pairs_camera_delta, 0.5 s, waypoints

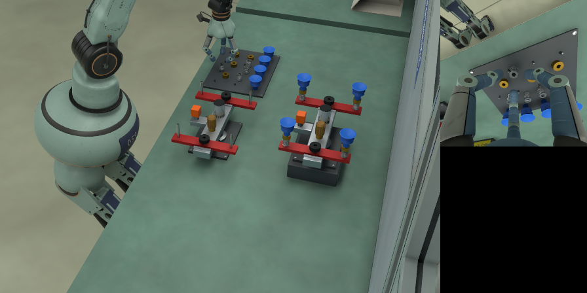R 4 -307 2098, 1 75 67, 93 -24 27, 42, tips 0 -29 147, 25 14 146, -25 15 146. Base. Camera 1230, -1 -75 -66

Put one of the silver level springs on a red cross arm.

position x=+2 y=+28 z=+21 rotation rx=+0.1 ry=+4.7 rz=+4.2 thumb thumb_x=+0 thumb_y=+0 thumb_z=+0 index index_x=+0 index_y=+0 index_z=+0 middle middle_x=+0 middle_y=+0 middle_z=+0
